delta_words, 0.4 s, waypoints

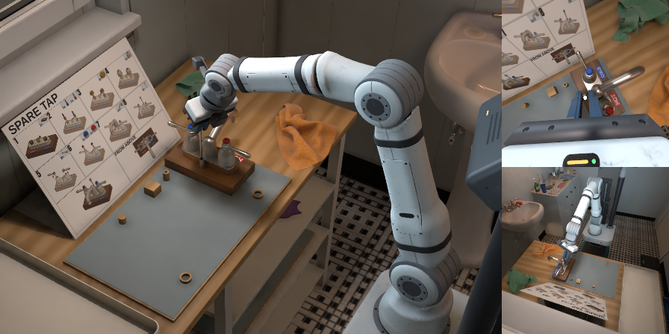R -103 1044 1283, -29 89 35, 80 2 60, 11. Base. Camera 1215, 1 67 74, 100 -1 0

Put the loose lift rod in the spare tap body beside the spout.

R down 10 close 11
